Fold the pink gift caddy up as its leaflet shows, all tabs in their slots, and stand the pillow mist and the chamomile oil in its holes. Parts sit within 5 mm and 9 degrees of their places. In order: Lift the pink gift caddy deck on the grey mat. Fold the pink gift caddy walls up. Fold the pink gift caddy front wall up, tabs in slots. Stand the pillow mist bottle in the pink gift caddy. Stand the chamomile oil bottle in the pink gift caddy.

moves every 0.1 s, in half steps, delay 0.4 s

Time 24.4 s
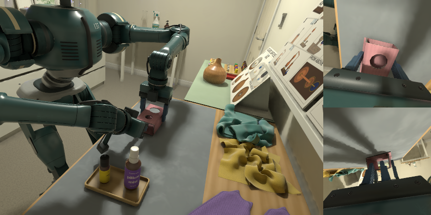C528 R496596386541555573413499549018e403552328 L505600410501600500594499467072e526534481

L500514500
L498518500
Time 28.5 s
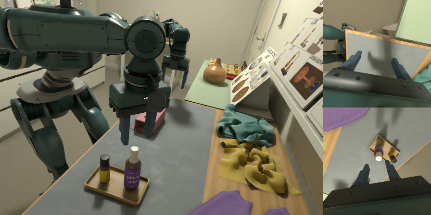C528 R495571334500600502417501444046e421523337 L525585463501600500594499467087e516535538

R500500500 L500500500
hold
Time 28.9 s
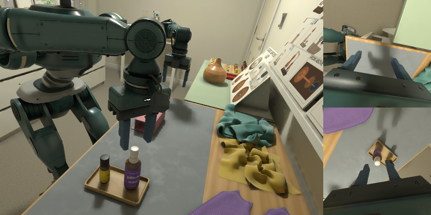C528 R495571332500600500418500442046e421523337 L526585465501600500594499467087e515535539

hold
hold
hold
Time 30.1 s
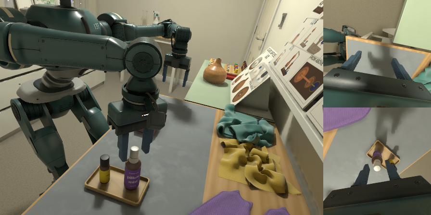C528 R495581332499600500418500442046e420527335 L526584466501600500594499467087e515535539

hold
hold
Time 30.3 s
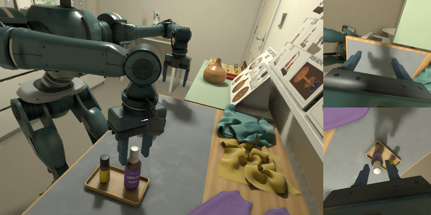C528 R495582332500600500418500442046e420527335 L526584465501600500594499467087e515535539

hold
hold
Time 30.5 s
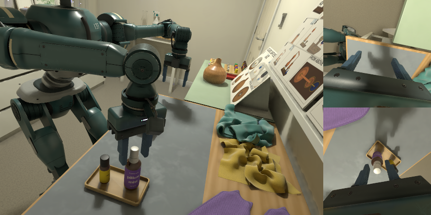C528 R495582332500600500418500442036e420527335 L526584466501600500594499467087e515535539

hold
hold
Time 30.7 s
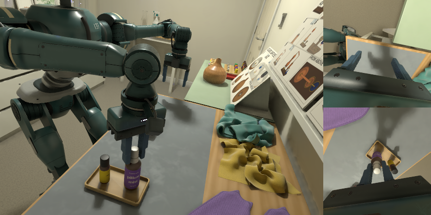C528 R495582332500600500418500442021e420527335 L526584466501600500594500467087e515535539

R502486510
R504468525
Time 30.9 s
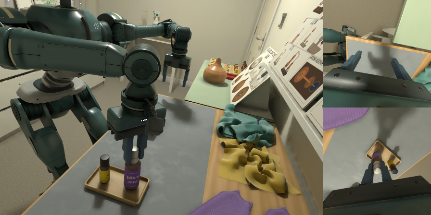C528 R495582332500600500418500442020e420527335 L526584466501600500594500467087e515535539

R507442546
R509428562
R512436583
R512458597e521468523
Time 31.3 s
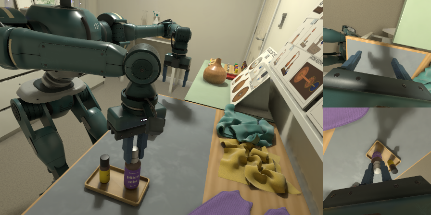C528 R495581333499600500418500442020e420527335 L526584465501600500594500467087e515535539

R512482607500500500500e526474526
R514492611
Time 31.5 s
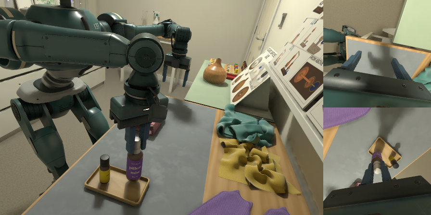C528 R496574339500600500418500442020e422523337 L526584465501600500594500467087e515535539

R515500615
R515500615
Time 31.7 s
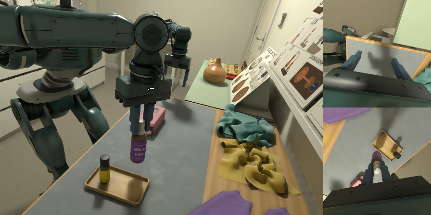C528 R497568348500600500418500442020e424519340 L526584466501600500594499467087e515535539

R515500617
R517498618
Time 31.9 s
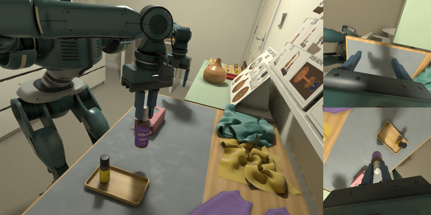C528 R498566356500600500418500442020e425518341 L526584466501600500594500467087e515535539

R519500616
R518500612e548486560
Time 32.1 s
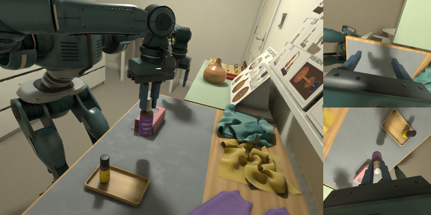C528 R500566371500600499418500442020e431516346 L526584466501600500594500467087e515535539

R514506597
R511510576
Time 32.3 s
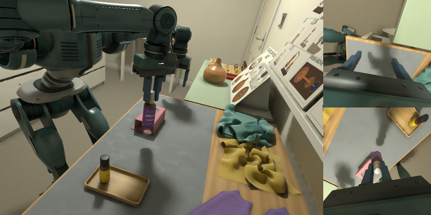C528 R502566383500600500418499442020e437515351 L526584465501600500594500467087e515535539

R509512552
R505508533
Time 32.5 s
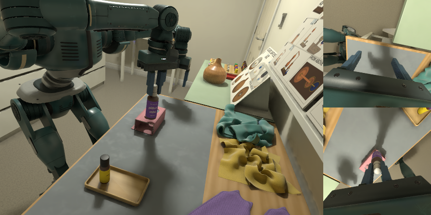C528 R503566392500600499418499442020e439515354 L526584466501600500594499467087e515535539

R502504514
L500500500
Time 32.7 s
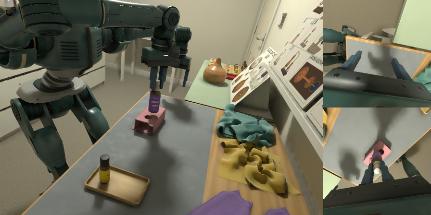C528 R505567405500600499418499442020e445514362 L526584466501600500594499467087e515535539

hold
hold
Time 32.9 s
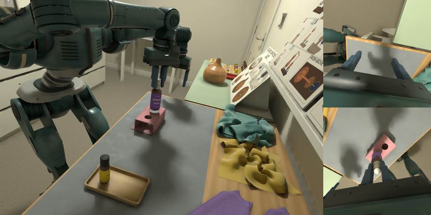C528 R506568410500600500418500442020e447514365 L526585466501600500594500467087e515535539

R498504500
R496506499
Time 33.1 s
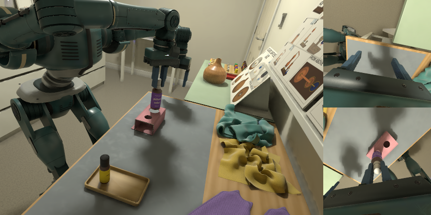C528 R506569411500600500418500442020e447514365 L526584466501600500594499467087e515535539

R496508499
R498510500
R498514500
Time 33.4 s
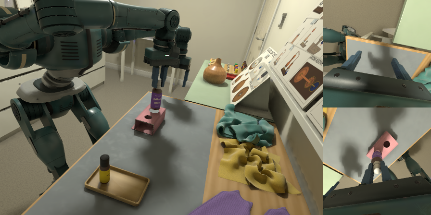C528 R506569411500600500418500442020e447514365 L526585466501600500594499467087e515535539

R500518500
R500526500
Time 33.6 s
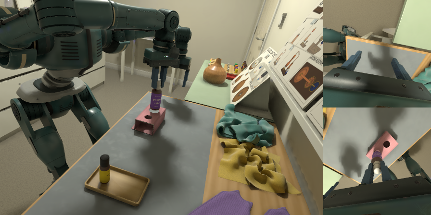C528 R506570411500600500418500442020e447515364 L526585466501600500594500467087e515535539

R500534500
R500538500
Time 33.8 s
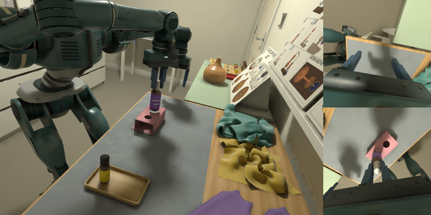C528 R505570411500600500418500442020e447515364 L526585466501600500594500467087e515535539

R500536500
R500528500
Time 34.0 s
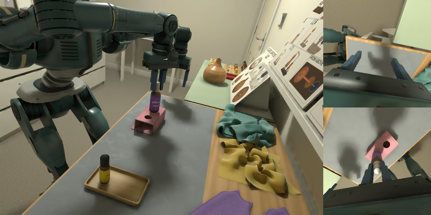C528 R505572411500600500418500442020e447516364 L526585466501600500594500467087e515535539

R500518500
R500508500
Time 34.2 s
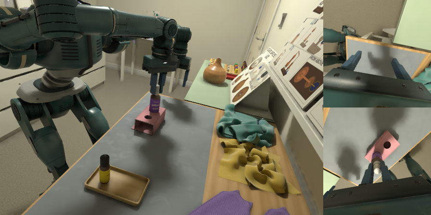C528 R505577411500600500418500442020e448519363 L526585466501600500594500467087e515535539

hold
hold
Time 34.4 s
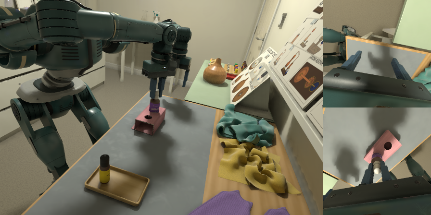C528 R505581411500600500418500442020e448520363 L526585466501600500594500467087e515535539

R500502500500500500522
hold
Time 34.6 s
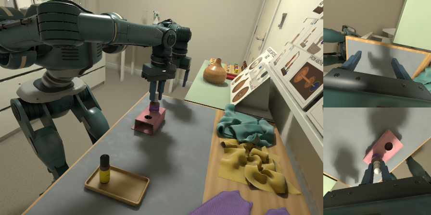C528 R505582411500600500418500442020e449521363 L526585466501600500594500467087e515535539

hold
hold
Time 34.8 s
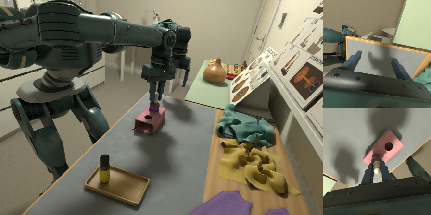C528 R505582411500600500418500442020e449521363 L526585466501600500594499467087e515535539

hold
hold
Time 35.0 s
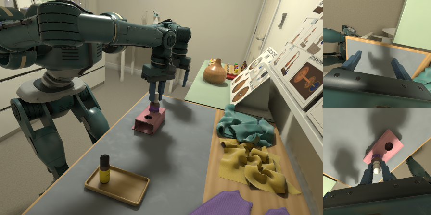C528 R506582411500600500418500442032e449521363 L526585466501600500594499467087e515535539

R500484500
R500456500
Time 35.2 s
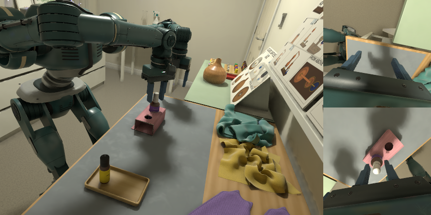C528 R505582411500600500418500442042e449521363 L526585466501600500594499467087e515535539

R495442481500500500504
R484454447
R470474413e450484444
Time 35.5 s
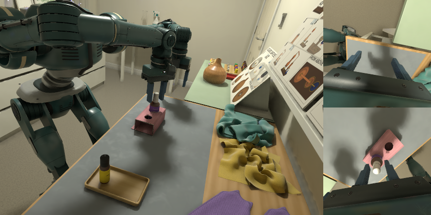C528 R505582411500600500418500442042e448520363 L526585466501600500594500467087e515535539

R463488395
R462496391
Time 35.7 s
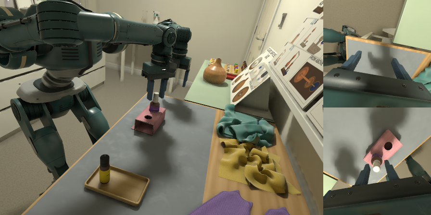C528 R505577411500600500418500442042e447518362 L526585466501600500594500467087e515535539

R460498389
R460498389
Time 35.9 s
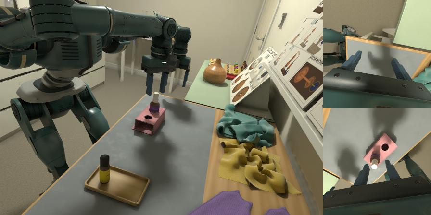C528 R503573404500600500418500442046e442516357 L526585466501600500594500467087e515535539

R462496389
R462498389e433504458
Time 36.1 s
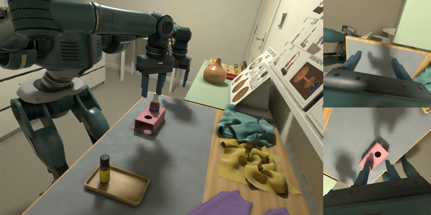C528 R499572393500600500418500442046e435516349 L526585466501600500594499467087e515535539

R462498387
R463500391
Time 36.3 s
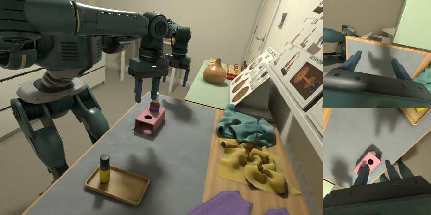C528 R495571381500600500418500442046e428518343 L526584466501600500594499467087e515535539

R465506398
R467518406
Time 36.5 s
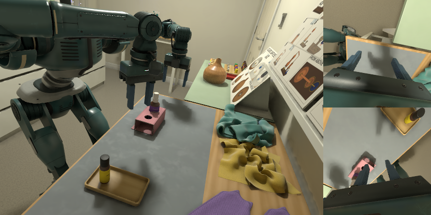C528 R491571370500600500418500442046e421519338 L526584466501600500594499467087e515535539

R472534419
R477542434
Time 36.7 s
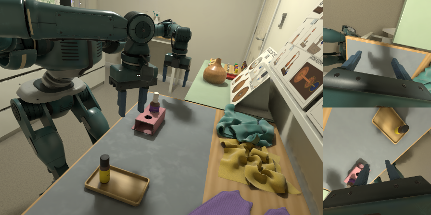C528 R487571358500600500418500442046e414520335 L526584466501600500594499467087e515535539

R482542447
R489528466
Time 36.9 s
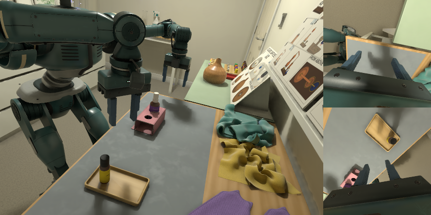C528 R483572348500600500418500442046e409522332 L526585466501600500594500467087e515535539

R494514485
hold
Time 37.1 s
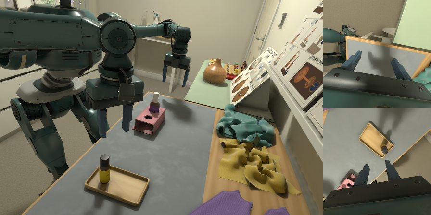C528 R481576340500600500418500442046e406525330 L526585466501600500594499467087e515535539

hold
hold
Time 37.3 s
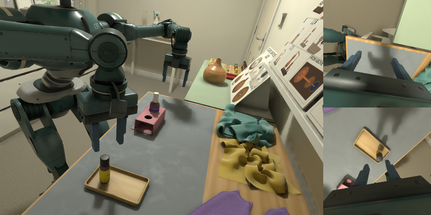C528 R479579336500600500418500442046e404526330 L526585466501600500594500467087e515535539

hold
hold
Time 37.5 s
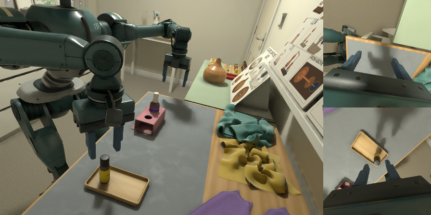C528 R478581334500600500418500442046e404527329 L526585466501600500594499467087e515535539

R502498500
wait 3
R500516502
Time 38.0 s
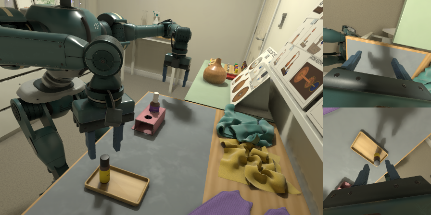C528 R478581334500600500418500442046e404527329 L526585466501600500594499467087e515535539

R499532504
R497542504e498508498
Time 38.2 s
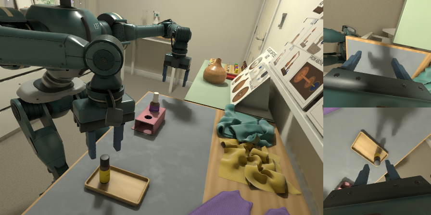C528 R479581334500600500418500442046e404527329 L526585466501600500594499467087e515535539

R498538502
R500522502
hold
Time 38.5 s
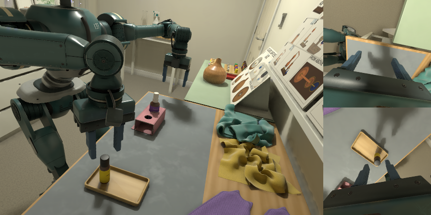C528 R479582334500600500418500442046e404528329 L526585466501600500594499467087e515535539

hold
R500498500500500500465
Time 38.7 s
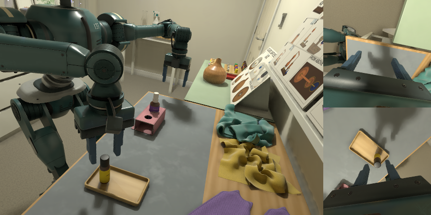C528 R478587334500600500418500442046e404528329 L526584465501600500594499467087e515535539

hold
R500500500
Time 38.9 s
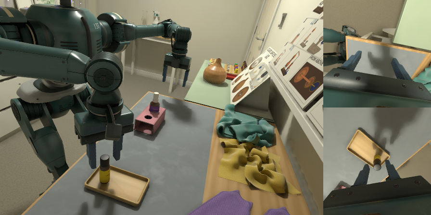C528 R478589334500600500418500442046e404529329 L526585466501600500594500467087e515535539

hold
hold
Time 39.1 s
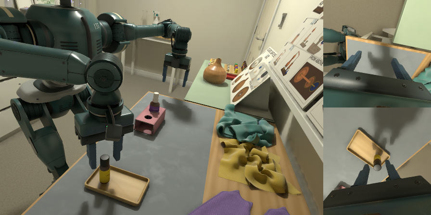C528 R478589334500600500418500442045e404529329 L526585466501600500594500467087e515535539

hold
hold
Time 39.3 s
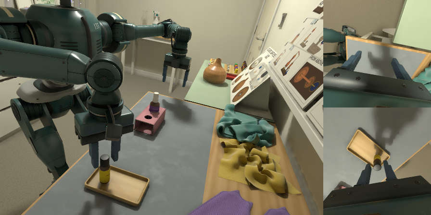C528 R478589334500600500418500442027e404529329 L526585466501600500594500467087e515535539

hold
hold
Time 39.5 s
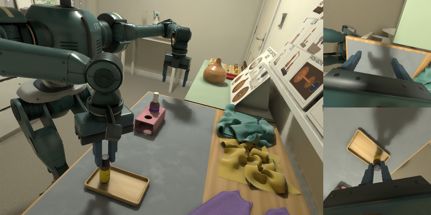C528 R478589334500600500418500442020e404529329 L526585466501600500594500467087e515535539

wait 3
R501488508
R505470519
R513442536
R520428554
R527438575
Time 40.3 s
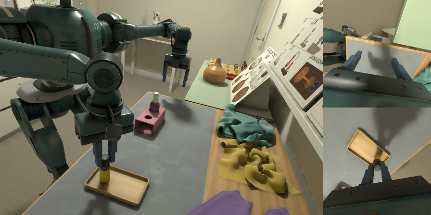C528 R478589334500600500418500442020e404529329 L526585466501600500594499467087e515535539

R533462590
R537482603e556476529
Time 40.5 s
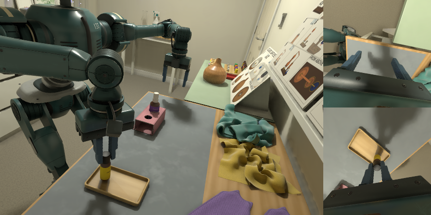C528 R479585337500600500418500442020e405526330 L526585466501600500594500467087e515535539

R538494609e562480533
R540500611e567486538
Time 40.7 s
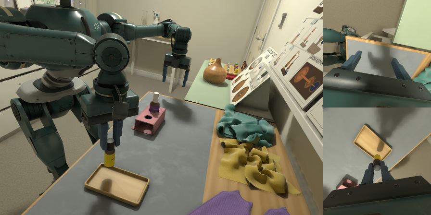C528 R481577343500600500418500442020e409523331 L526584466501600500594499467087e515535539

R540500611e568488544
R540500611e568490548
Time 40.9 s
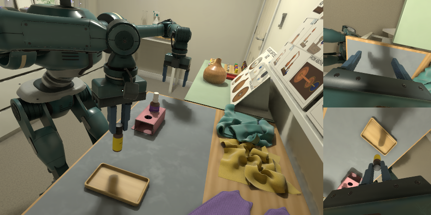C528 R485574353500600500418499442020e415521334 L526585466501600500594500467087e515535539

R538500609e567490554
R532506596
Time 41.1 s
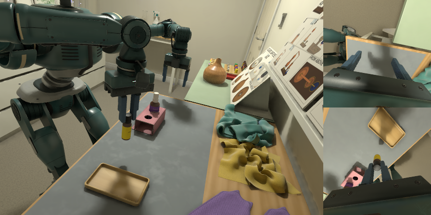C528 R489573365499600499418499442020e422519338 L526585466501600500594499467087e515535539

R527510579
R518512553
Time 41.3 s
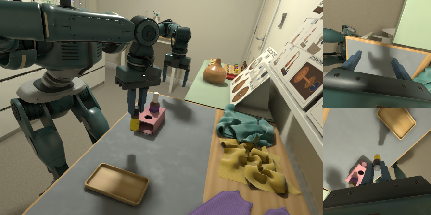C528 R492573373499600500418499442020e425518341 L526585466501600500594500467087e515535539

R512510530
R504506513
